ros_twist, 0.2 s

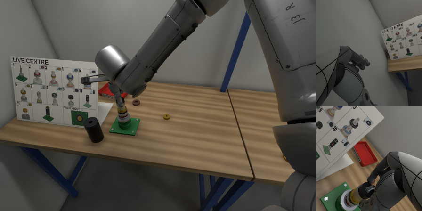R 635 -46 166, -1 -2 -100, 99 -11 0, 26, tips 14 22 134, 17 80 135, 7 47 80, -11 43 71. L 460 523 501, 0 0 -100, -100 0 0, 104, tips 9 10 133, 25 -112 135, 7 -113 135, -11 -113 131. Base. Head -20 41. Camera 134 -27 557, 70 -26 -66, -34 -94 0

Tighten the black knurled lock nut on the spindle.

right_twist: {linear: {x: -0.006, y: 0.001, z: -0.002}, angular: {x: 0.02, y: 0.01, z: 2.03}}
right_gripper: {position: 0.025}
right_thumb: {thumb_x: 0.000, thumb_y: 0.000, thumb_z: 0.000}
right_index: {index_x: 0.000, index_y: 0.000, index_z: 0.000}
right_middle: {middle_x: 0.000, middle_y: 0.000, middle_z: 0.000}
right_ring: {ring_x: 0.000, ring_y: 0.000, ring_z: 0.000}
left_twist: {linear: {x: 0.000, y: 0.000, z: 0.000}, angular: {x: 0.00, y: 0.00, z: 0.00}}
left_gripper: {position: 0.104}
left_thumb: {thumb_x: 0.000, thumb_y: 0.000, thumb_z: 0.000}
left_index: {index_x: 0.000, index_y: 0.000, index_z: 0.000}
left_middle: {middle_x: 0.000, middle_y: 0.000, middle_z: 0.000}
left_ring: {ring_x: 0.000, ring_y: 0.000, ring_z: 0.000}
cmd_vel: {linear: {x: 0.000, y: 0.000}, angular: {z: 0.00}}
head: {pan: 0.00, tilt: 0.00}
